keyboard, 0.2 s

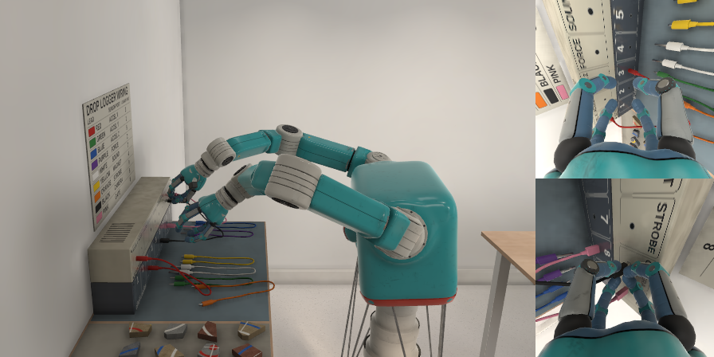R -288 515 1470, -72 69 3, -51 -56 66, 7, tips 0 -16 122, 7 0 117, 0 5 116, -17 0 122. L -206 514 1203, -77 64 -2, 44 54 72, 35, tips 0 24 123, 24 0 123, 0 -25 123, -24 0 123. Base. Camera 650, 0 29 96, 100 -2 0

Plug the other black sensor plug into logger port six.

R> a1 w1 i1 x7 thumb 0 5 -3 index -6 0 -6 middle 0 -7 -5 ring 6 -1 -6
